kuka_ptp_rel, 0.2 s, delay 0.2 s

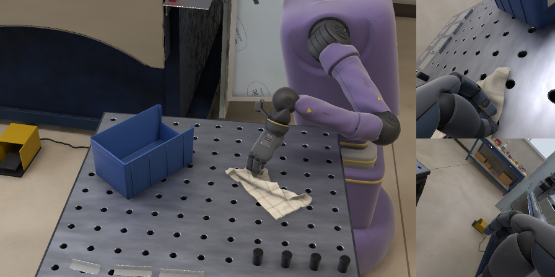R joints 125 3 -68 111 81 -115 102, 412 36 1049, 0 0 -100, 100 0 0, 83, tips 17 -11 104, 26 92 107, 7 92 107. L joints -43 45 74 128 53 -93 55, 271 609 817, -4 -14 -99, -42 -90 14, 3, tips 17 -31 105, 26 -50 107, 7 -50 107. Torso joints 181. Camera 218 1809 1815, 13 -79 -60, -98 -18 2

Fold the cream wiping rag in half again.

L: PTP_REL {A1 1.61, A2 3.62, A3 -3.75, A4 1.74, A5 -1.68, A6 -4.59, A7 10.15}
L: GRIP(6.3)
L: SET_middle({middle_x 0.0, middle_y 0.6, middle_z -1.5})
